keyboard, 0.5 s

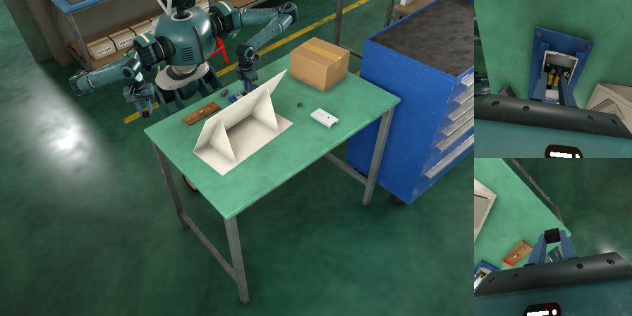R -467 969 1235, 0 100 0, -99 0 -12, 27. L -48 1104 1520, 0 100 0, 61 0 -80, 22. Base. Camera 1943, -7 72 69, 100 9 0

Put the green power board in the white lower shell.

R> x27 L> a1 r19 w1 z5
